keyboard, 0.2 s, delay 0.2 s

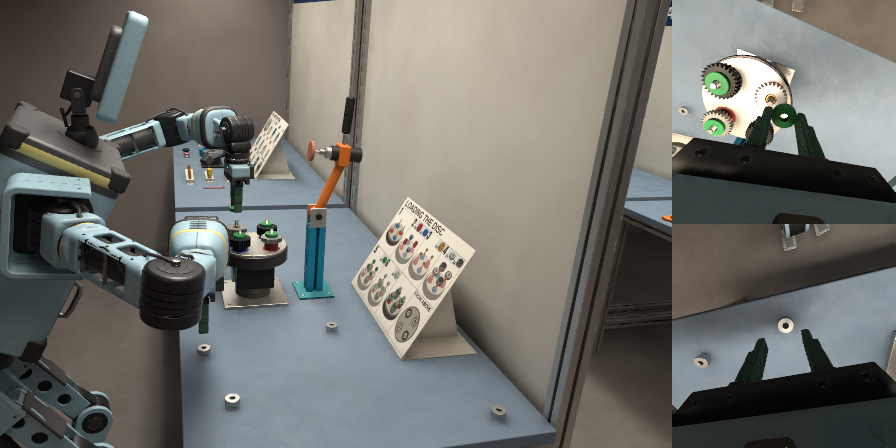R -256 635 1154, 0 100 -1, -27 1 96, 48. L -243 481 1524, 0 100 0, -36 0 93, 32. Base. Camera 719, 2 32 95, 100 -6 0

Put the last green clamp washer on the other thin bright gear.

R> f5 L> d1 s4 x32
